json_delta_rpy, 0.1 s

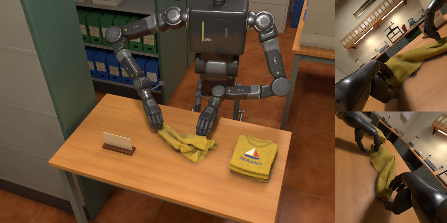R 387 -251 38, 14 11 -98, 78 60 18, 38, tips 15 21 124, 21 74 125, 4 74 126, -12 75 122, -28 76 109. L 410 -24 28, 48 -13 -87, -84 23 -50, 39, tips 15 -20 124, 21 -74 126, 4 -74 125, -13 -75 122, -27 -77 109. Base. Camera 1717 157 1260, -75 -20 -64, -22 98 -5

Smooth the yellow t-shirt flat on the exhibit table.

{"right": {"position": {"x": 0.0, "y": 0.0, "z": -2.0}}, "left": {"grip": 0.42}}
